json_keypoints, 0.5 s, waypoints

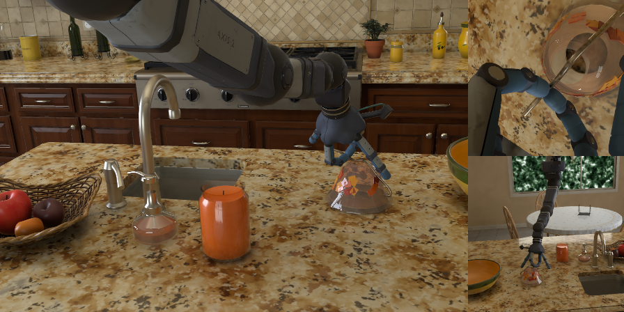R 664 -206 1015, 49 -15 -86, -66 57 -48, 0, tips 0 -7 132, 101 0 140, 0 8 132, -101 0 140. Base. Camera -435 -234 1411, 91 24 -33, 24 -97 -5
{"arm": {"points": [605.2, -187.6, 1118.1, 670.6, -211.5, 1019.9, 657.4, -200.0, 1010.3], "thumb": [0.0, -6.6, 132.4], "index": [100.9, -0.1, 140.1], "middle": [0.0, 7.7, 132.4], "ring": [-100.9, -0.1, 140.1]}, "base": [0.0, 0.0, 0.000]}

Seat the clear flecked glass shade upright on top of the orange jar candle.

{"arm": {"points": [604.2, -188.0, 1127.8, 670.4, -211.4, 1029.9, 657.1, -200.0, 1020.2], "thumb": [0.0, 12.4, 114.6], "index": [99.5, -0.1, 141.0], "middle": [0.0, -17.7, 106.5], "ring": [-99.5, -0.1, 141.0]}}
